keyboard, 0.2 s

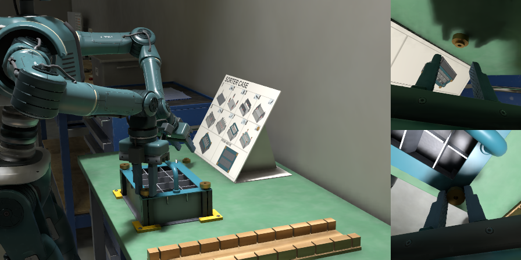R -129 435 1246, 0 100 0, 90 0 -43, 27. L -46 476 1776, 37 72 59, -85 1 52, 46. Base. Camera 529, -1 23 97, 100 3 0

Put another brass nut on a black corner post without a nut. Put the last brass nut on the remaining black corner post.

R> x26 L> d1 f1 i1
